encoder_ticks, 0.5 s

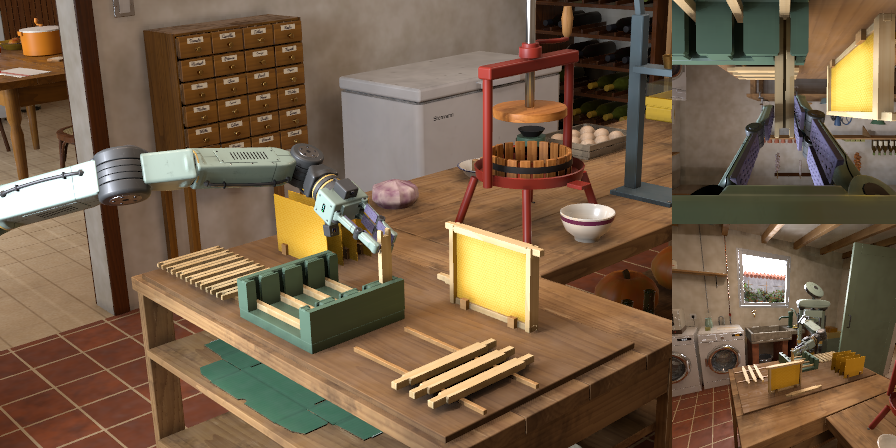R joints 27 108 -116 54 -126 79 -85, 1001 -228 986, 43 -80 -42, 88 47 0, 25. Torso joints 615. Base. Camera 646 -1891 1583, 16 94 -31, 98 -18 -5
2358,3275,733,2667,609,2952,1082,25,615,0,0,2048

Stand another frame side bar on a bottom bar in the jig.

2358,3283,737,2664,614,2954,1072,29,615,0,0,2048
